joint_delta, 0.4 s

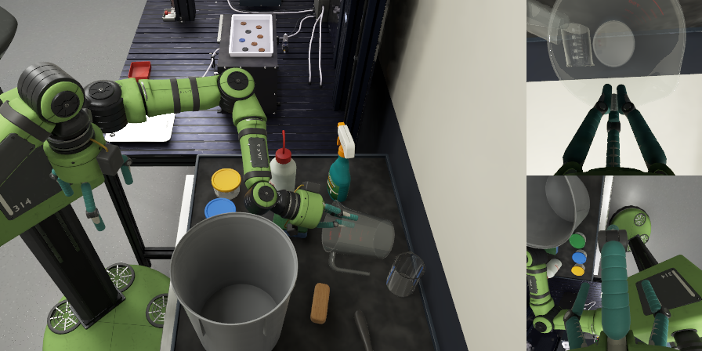R joints 119 3 -69 83 -61 114 -89, 347 48 412, 0 0 -100, 0 -100 0, 102. L joints 82 68 -106 103 9 -76 133, 581 499 143, 66 66 -36, -75 53 -39, 10. Torso joints 730. Camera 867 -84 1000, -47 47 -75, 71 71 0

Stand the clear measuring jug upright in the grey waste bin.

L547545533539609505408496
